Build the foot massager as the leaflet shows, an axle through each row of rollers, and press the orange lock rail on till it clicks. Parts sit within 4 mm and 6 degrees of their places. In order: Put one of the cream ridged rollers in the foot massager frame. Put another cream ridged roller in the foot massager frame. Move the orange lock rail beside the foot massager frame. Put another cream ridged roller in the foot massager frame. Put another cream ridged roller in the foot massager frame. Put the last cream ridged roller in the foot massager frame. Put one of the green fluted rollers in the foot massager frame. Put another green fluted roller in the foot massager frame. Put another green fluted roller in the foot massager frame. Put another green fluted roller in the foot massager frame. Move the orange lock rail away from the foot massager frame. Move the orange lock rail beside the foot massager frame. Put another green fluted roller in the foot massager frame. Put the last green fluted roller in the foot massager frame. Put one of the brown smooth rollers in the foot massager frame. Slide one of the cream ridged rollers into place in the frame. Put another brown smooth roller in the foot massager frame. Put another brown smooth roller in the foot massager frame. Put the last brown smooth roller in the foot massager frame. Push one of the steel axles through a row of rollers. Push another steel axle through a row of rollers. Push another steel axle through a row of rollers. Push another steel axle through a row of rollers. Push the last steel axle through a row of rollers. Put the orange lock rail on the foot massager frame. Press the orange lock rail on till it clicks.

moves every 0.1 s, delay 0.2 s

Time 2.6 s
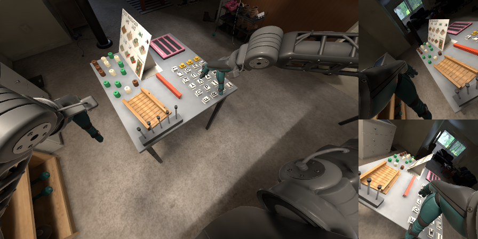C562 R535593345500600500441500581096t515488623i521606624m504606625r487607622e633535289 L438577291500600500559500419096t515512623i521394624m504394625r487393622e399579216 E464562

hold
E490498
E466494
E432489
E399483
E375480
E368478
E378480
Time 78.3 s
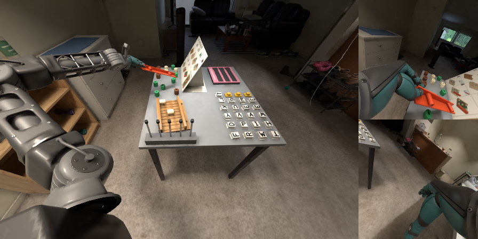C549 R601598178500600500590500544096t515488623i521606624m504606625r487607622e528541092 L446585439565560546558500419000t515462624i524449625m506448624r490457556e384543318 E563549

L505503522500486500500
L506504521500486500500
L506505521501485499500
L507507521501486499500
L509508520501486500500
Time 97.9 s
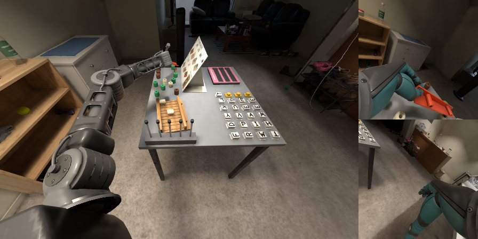C549 R600598178500600500590500544096t515488623i521606624m504606625r487607622e528541092 L472595475528552581595497469000t515462624i523449625m505447625r490457556e433567354 E563549

L498510502500501500500
L499504501498500501500
L501500501496500502500
L501499500496500502500
L500499500496500502500
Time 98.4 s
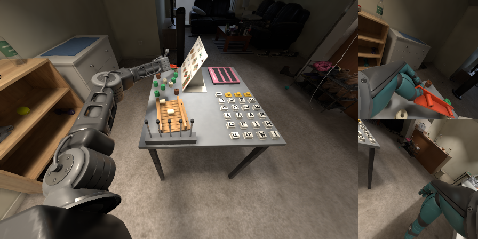C549 R601598178500600500590500544096t515488623i521606624m504606625r487607622e528541092 L471601476530551580594497467000t515462624i523449625m505447625r490457556e432569354 E563549

L500500500496500502500
L500499500496500502500t504466482m500517489
L499499498496500502500
L495499494
L490500489
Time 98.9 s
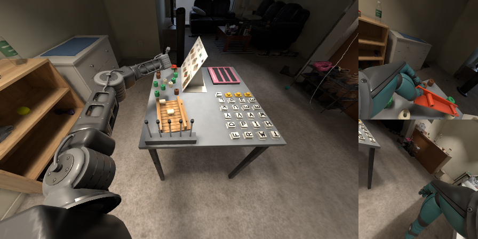C549 R601598178500600500590500544096t515488623i521606624m504606625r487607622e528541092 L471601476528558577594499467000t515462624i523449625m505447625r490457556e435568354 E563549

L488500486499499500500m498516490
L489499486
L490499487499500500500
L489499487499500499500
L489499486
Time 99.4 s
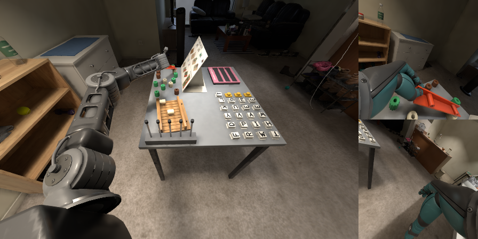C549 R601598178500600500590500544096t515488623i521606624m504606625r487607622e528541092 L467601471526561575595499468000t514462624i523449625m508447625r490457556e426569352 E563549

L489500486499500500500
L489500486499500500500
L490500486
L491500486t506466483i494522488
L491500486499499499500
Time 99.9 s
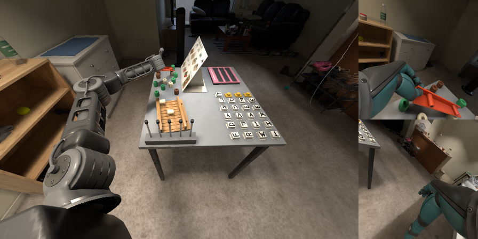C549 R601598178500600500590500544096t515488623i521606624m504606625r487607622e528541092 L460601463527561574595497468000t514461624i523450625m508447625r490457556e414573348 E563549

L492500486
L492500485499499499500
L493501484499499498500e486510491
L493501483499499498500
L493501483499499498500
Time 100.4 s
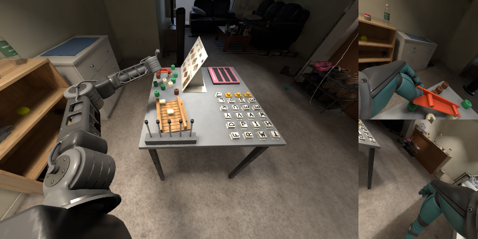C549 R601598178500600500590500544096t515488623i521606624m504606625r487607622e528541092 L456601456527562574595496469000t514462624i524450625m508447625r490457556e406577344 E563549

L493501483499499498500
L493500484499499498500
L494500484499499498500t507465482i494521489m496517489
L494500485499499498500
L495501488501499498500
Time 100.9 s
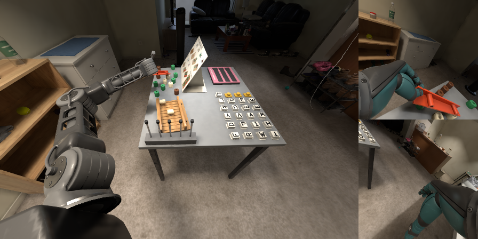C549 R601598178500600500590500544096t515488623i521606624m504606625r487607622e528541092 L452601447528562574595491471000t514462624i523450625m508447625r490457556e400581340 E563549

L497501493503500498500
L499501497504500498500
L500501499505500497500
L500501500505500497500
L499501500506499497500
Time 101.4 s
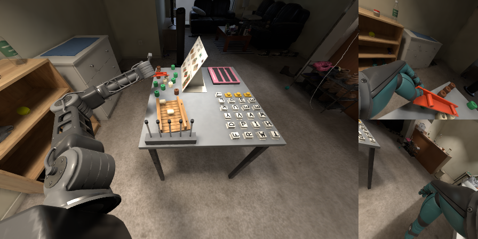C549 R601598178500600500590500544096t515488623i521606624m504606625r487607622e528541092 L450601443529558576595489472000t514462624i523450625m507447625r490457556e396583337 E563549

L499498499506499498500
L500491499505500498500
L500483500504500498500
L499477500502502500500e499504498
L498474500500505502500
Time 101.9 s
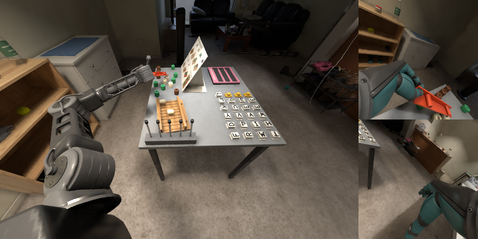C549 R601598178500600500590500544096t515488623i521606624m504606625r487607622e528541092 L450599443532549581595487471000t514462624i523450625m507447625r490457556e394584336 E563549

L497476499498507504500
L497480499498507504500
L498485499498506504500
L499489499498505503500
hold
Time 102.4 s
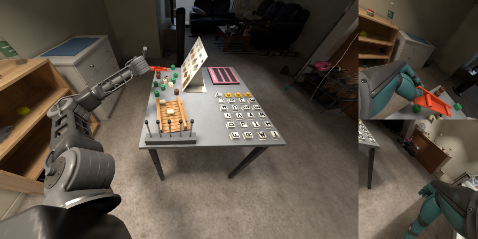C549 R601599178500600500590500544096t515488623i521606624m504606625r487607622e528541092 L450589443536551578593491464000t514462624i523450625m507447625r490457556e393585335 E563549

hold
hold
L498500498501502500500t508465482
L497500495501505499500
L495500492501507499500
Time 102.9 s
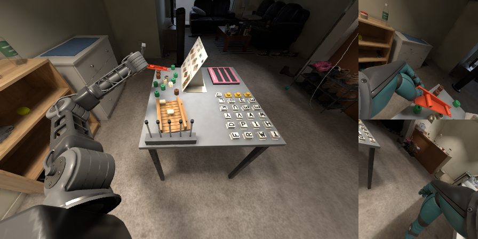C549 R601599178500600500590500544096t515488623i521606624m504606625r487607622e528541092 L449586442538554575591493460000t514462624i523450625m507447625r490457556e393585334 E563549

L495500490501509499500
L494501488501511499500
L494501487501513499500
L493502486501513499500e486515478
L492502486501513498500
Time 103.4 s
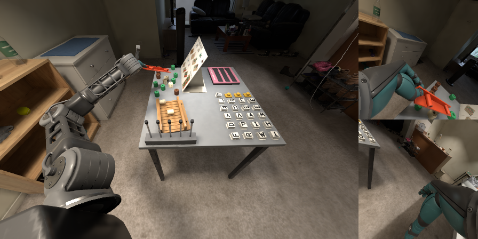C549 R601599178500600500590500544096t515488623i521606624m504606625r487607622e528541092 L448586438548552570585492448000t515462624i523450625m507448625r490457556e387589328 E563549

L493502487501513498500
L493502487501513498500
L494504488502513498500
L494505489502513497500
L495508491502513496500
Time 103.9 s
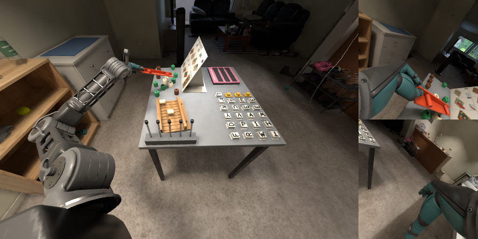C549 R601598178500600500590500544096t515488623i521606624m504606625r487607622e528541092 L445587431564550558571491430000t515462624i523450625m507448624r490457556e380595317 E563549

L496510492502513496500
L497513492502512495500e495509484
L497514493502512494500e497510486
L498517494502512493500
L499518496503511493500
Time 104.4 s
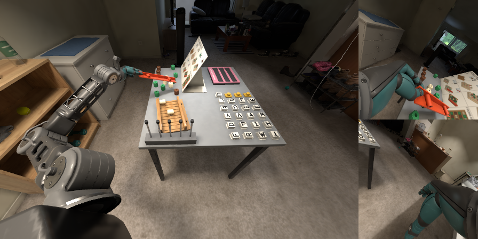C549 R600599178500600500590500544096t515488623i521606624m504606625r487607622e528541092 L443592425580543542551490415000t515462624i523450625m507448624r490457556e376600306 E563549

L500520497503511493500
L500520497502510493500
L500519497502510494500
L500515497502508495500t508464481i494521489m498516491
L499511497502507496500
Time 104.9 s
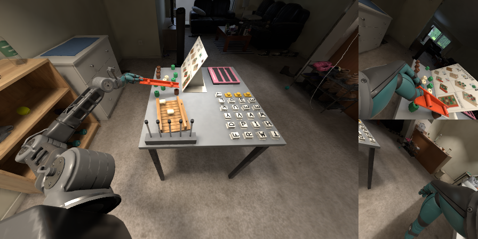C549 R601598178500600500590500544096t515488623i521606624m504606625r487607622e528541092 L443601422591532527532488406000t515462624i523450625m507448624r490457556e376605302 E563549

L500508497501505497500
hold
L500501500500501499500m500515492
hold
L500500500
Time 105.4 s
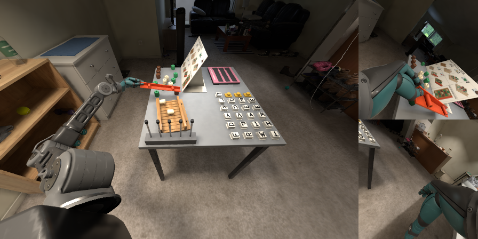C549 R601598178500600500590500544096t515488623i521606624m504606625r487607622e528541092 L443605421594526520523489403000t515462624i524449626m505448624r490457556e379610302 E563549

L500501500500500499500
L500507499500500497500
L500515499501500495500
L499521499501501495500
L498522500502501494500
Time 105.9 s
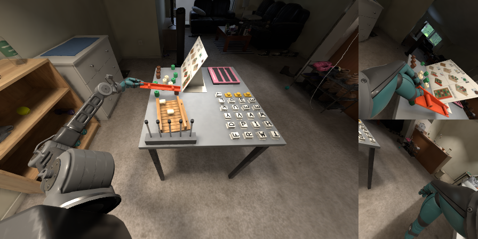C549 R601598178500600500590500544096t515488623i521606624m504606625r487607622e528541092 L443606421595525519522489403000t515462624i524450626m506448625r490457556e380611301 E563549

L498522501502501494500e507512496
L500521501501501494500e501502497
L499519501501500495500e498498498
L499517501501500496500e500501499
L499516500500500497500e500501499
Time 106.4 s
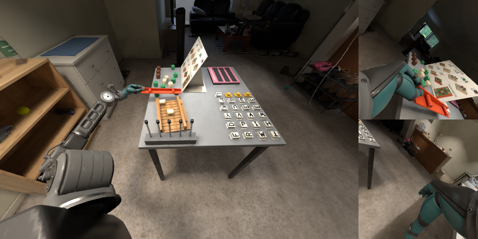C549 R600598178500600500590500544096t515488623i521606624m504606625r487607622e528540092 L442618421597514518520489403000t515462624i524450626m506448625r490457556e383618299 E563549

L499515500500500498500e500500500
L499516500500500498500e500500500
L499516500500500498500e501502500
L500515500500500498500e501502500
L500513499501500498500e501502500
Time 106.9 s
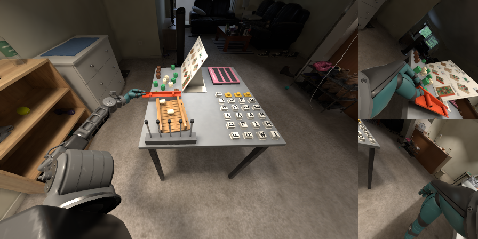C549 R601598178500600500590500544096t515488623i521606624m504606625r487607622e528541092 L442625421598510518519489403000t515462624i524449626m506448625r490457556e383618299 E563549

L500508499
L500503500
hold
hold
Lt506464481i493522488m499514492
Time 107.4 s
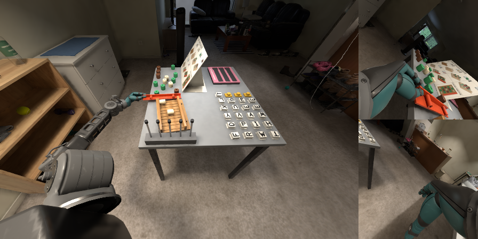C549 R601598178500600500590500544096t515488623i521606624m504606625r487607622e528541092 L442630420598508518519489402000t515462624i524449626m506448625r490457556e384619299 E563549

hold
L499502500
L499504500
L499506500
L499506500500499501500
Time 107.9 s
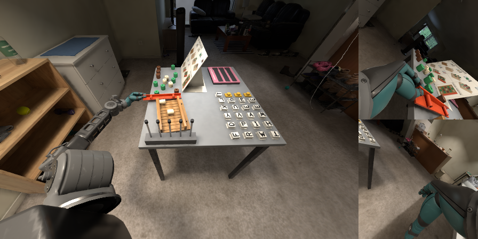C549 R601598178500600500590500544096t515488623i521606624m504606625r487607622e528541092 L442631421598508518519489402000t515462624i524450625m508448625r490457556e384619299 E563549

L499506500e499497500
L499505500
L500505500
L500505500500500501500
L501503499
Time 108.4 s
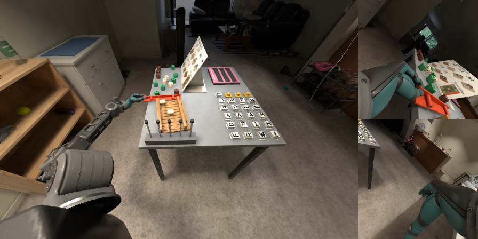C549 R600599178500600500590500544096t515488623i521606624m504606625r487607622e528540092 L441634421598509519520489403000t515462624i524450625m508448625r490457556e384619299 E563549

hold
L500500500
hold
Lt505472487i495516492m497512494
Lt502490497i498506498m499504498
Lt500501500i501499500m501499500
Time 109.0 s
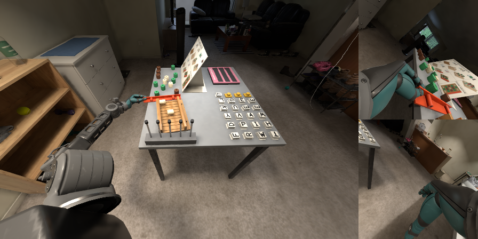C549 R601599178500600500590500544096t515488623i521606624m504606625r487607622e528541092 L441635420598510519520489403000t515462624i524450625m508448625r490457556e384620299 E563549

Lt501503500i501497500m503497500
Lt500504500i501493501m501495500
Lt500511500i499489499m501486500r500502504
Lt500509500i500485500m499489500r500503506
Lt500505500i499491499m499493500r500503507
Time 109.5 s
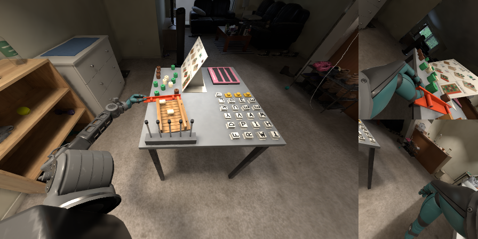C549 R601599178500600500590500544096t515488623i521606624m504606625r487607622e528541092 L442635420598510519520489403008t515466624i524445626m508443625r490457556e384620299 E563549

Lt500499500i500496500r500501506
Lt500498500m499500500r500500504
Lt500499500r500499503
hold
hold
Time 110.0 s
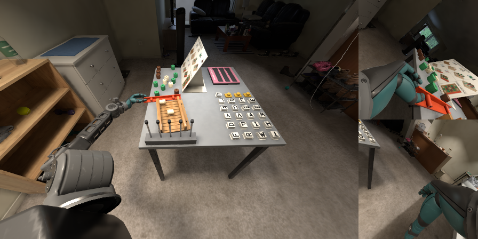C549 R601599178500600500590500544096t515488623i521606624m504606625r487607622e528541092 L442635420598510519520489403023t515472624i524434625m507434625r490460565e384620299 E563549

L495498499
L489496498t500501500i500499500m500499500e494494498
L484495497e491490497
L483493497500500501500t500504500i500496500m500496500e490487497
L487487498500500504500m500497500e486480499
L493481499500500509500t500506500i500495500m500495500e482471501
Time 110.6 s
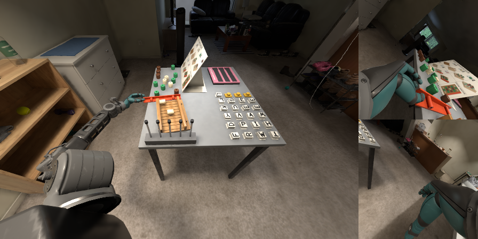C549 R600599178500600500590500544096t515488623i521606624m504606625r487607622e528541092 L438634420598510519520489403024t515473624i524434625m506433625r490459566e382617298 E563549

L499476502499500513500t500505500i500495500m500496500
L504474504499501515500t500505500i500495500m500495500
L508473505499501516500t500505500i500494500m500495500
L509473504499500516500t500505500m500495500
L509474504499500517500t500506500i500494500m500494500
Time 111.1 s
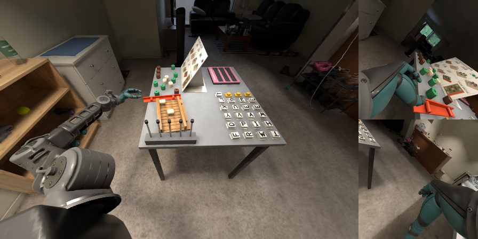C549 R600598178500600500590500544096t515488623i521606624m504606625r487607622e528541092 L435625420595526519521492403038t515480624i524427625m506427625r490459566e374600300 E563549

L508475504500500516500
L508477504500500515500t500506500i500494500m500494500
L508480503499500514500
L506484503499501511500t501505500i500496500m500496500
L504488502500501508500
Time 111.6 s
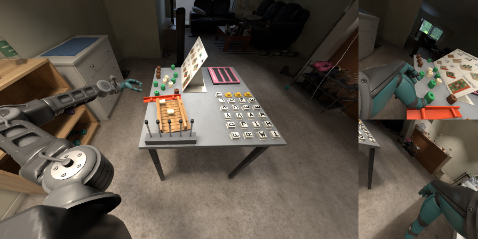C549 R601598178500600500590500544096t515488623i521606624m504606625r487607622e528541092 L438613422584552519523498403053t514487624i524419625m506419625r490459566e371568307 E563549

L502493501500500504500
Lt500501500m500499500
hold
hold
Li500498500m500501500
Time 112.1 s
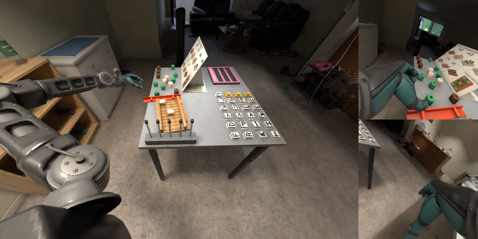C549 R601598178500600500590500544096t515488623i521606624m504606625r487607622e528541092 L440608423577562518522500403062t515492624i524415625m506415625r490459566e375553310 E563549

Lt500505501i498493501m499511498
Lt500512500i495486500m498533479
Lt500517499i494484499m499539461
Lt500515498i494487498m501527455
Li496493498m502510470
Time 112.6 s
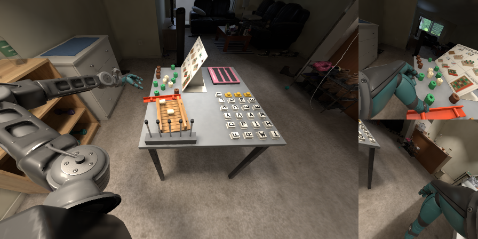C549 R601598178500600500590500544096t515488623i521606624m504606625r487607622e528541092 L440608423577562518522500403064t515500625i521404626m504438614r490459566e375553310 E563549

Lm501501488
Lm500501496
hold
L500500500499500502500t500497501i499504501
L502499501499499504500t500490503i499511503m500500497r500500498
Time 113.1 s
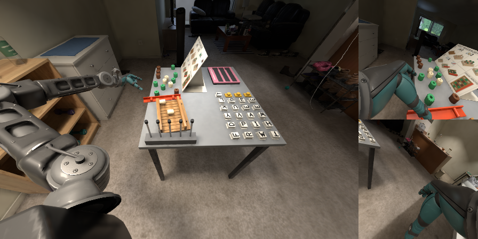C549 R601598178500600500590500544096t515488623i521606624m504606625r487607622e528541092 L440608423577562518522500403072t515512623i516394624m506456575r490459566e375553310 E563549

L505497502498498508500t500496501i500504501m500500499r500501500
L508496502496497512500t500498501i500504501
L510496502495497514500t500491502i500512502m500500499r500500499
L510496503495497515500t500497500i500504500m500500501r500499500e544449515
L510496503496497515500t500491499i500507499
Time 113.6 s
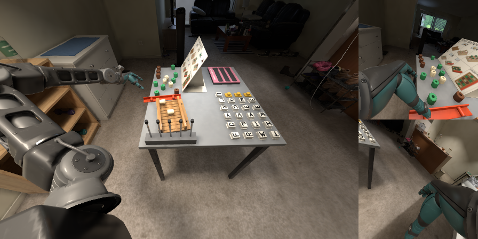C549 R601598178500600500590500544096t515488623i521606624m504606625r487607622e528541092 L442607423567572517525499403063t515507625i515402626m506457573r490460566e382540314 E563549

L511495503495497516500i500497498r500500501
L513496505495495516500t500494499i500506499e560463514
L516497509496492514500i500504500
L519499511497489511500t500495500i500505500
L521501513499485505500i500504500e575486514
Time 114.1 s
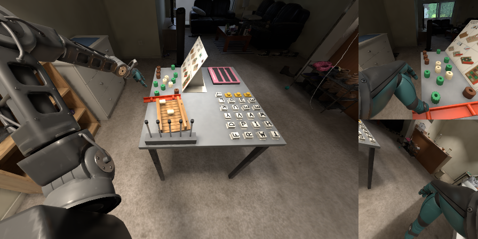C549 R601598178500600500590500544096t515488623i521606624m504606625r487607622e528540092 L448606426542589515534500406045t515495624i515413625m506457574r490460566e416514322 E563549

L523503515500483501500t500496500i500504500e563496513
L522504516502482498500e544504512
L522503517503482497500t501487499i501513499m500500498r500500498e532507512
L521503517503481496500t500497500i500504500m501500500r499500500e525510512
L521503517503481496500t500488499i501513499m500500497r500500498e520512513
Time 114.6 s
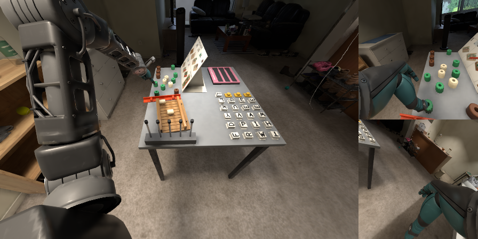C549 R601598178500600500590500544096t515488623i521606624m504606625r487607622e528541092 L458607432534591525556501417038t515490624i515417625m506457574r490460566e441511327 E563549

L521504516503481497500t499503500i499495500m500500501r500500501e516514514
L522505516504482497500e514516515
L522507516505482497500i499493500e515519516
L522510516506483497500t500502500r500500501e516523516
L521512516507483496500e517525517
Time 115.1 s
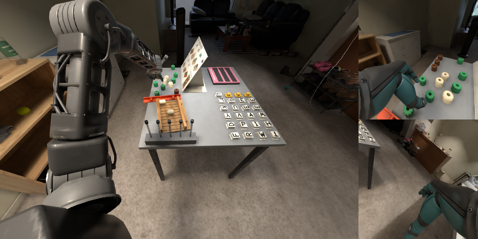C549 R601599178500600500590500544096t515488623i521606624m504606625r487607622e528541092 L469609441529587540580501440031t515485624i515421625m506457574r490460565e450518334 E563549

L521515516507484496500t500498500i500501500e518529517
L520515516508484497500t500499500e518531517
L520517516508485497500t500499500e519535517
L519517516508485497500e519537515
L518520515507487497500e519541514
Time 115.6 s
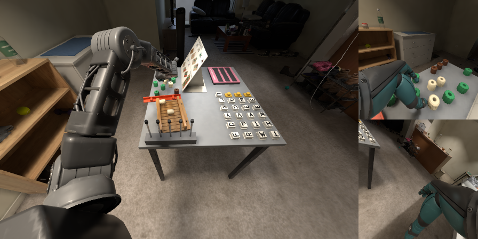C549 R601598178500600500590500544096t515488623i521606624m504606625r487607622e528541092 L479615450519579558594501466031t515485624i515421625m506457574r490460566e459531342 E563549

L512522512505491498500e512537511
L506523509503496499500e506531509
L502520507e503523506
L502517506
L502513505
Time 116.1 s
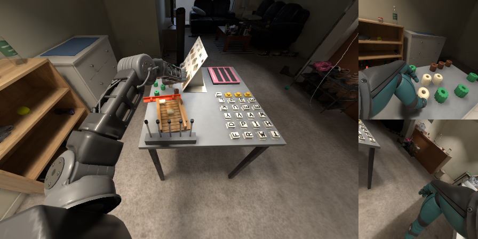C549 R600598178500600500590500544096t515488623i521606624m504606625r487607622e528541092 L485627457512573567598500482031t515485624i515421625m506457574r490460566e467552349 E563549

L501510504500500500500
hold
L500502501
hold
hold
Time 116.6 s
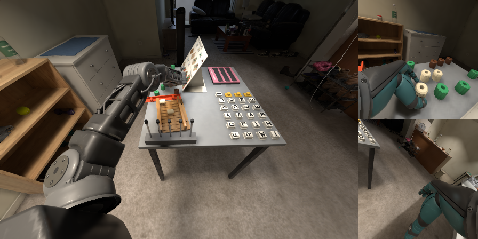C549 R602596177500600500589500546096t515488623i521606624m504606625r487607622e531538089 L482628455510573567599500485031t515485624i515421625m506457574r490460566e467554345 E563549

Lt500495500i500505500
hold
Li500505500
Lt500496500i500504500
Li500504500
Lt500497500i500504500
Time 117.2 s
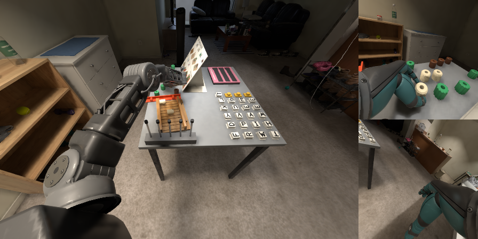C549 R602596177500600500589500546096t515488623i521606624m504606625r487607622e531538089 L482628455510573567599501484024t515481624i515426625m506457574r490460566e467554345 E563549

Lt500497500i500504500
Lt500496500i500504500
Li500504500
Li500504499r500500499
Lt500491498i501509498m500500497r500500497
Lt501486497i502514497
